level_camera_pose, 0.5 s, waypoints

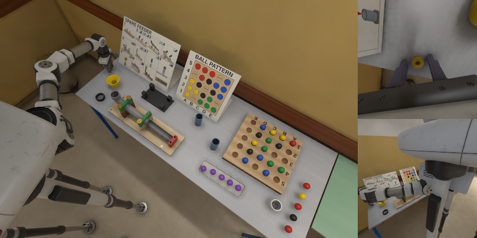R -466 995 895, -1 100 -1, -12 -1 -99, 42. Base. Camera 1770, -1 89 46, 100 1 0
R384749474499600499488499401042 B500500500

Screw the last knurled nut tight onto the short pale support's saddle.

R384749474499600499488499401005
